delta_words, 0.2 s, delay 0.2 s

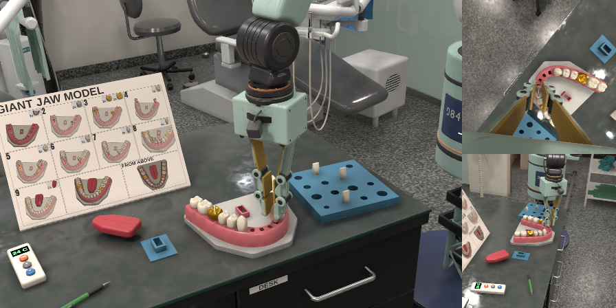R 49 595 949, 0 100 0, -83 0 56, 16. Base. Camera 689, -3 45 89, 100 6 0

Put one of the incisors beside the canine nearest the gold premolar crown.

R down 11 tipaway 0 close 16 B500500500
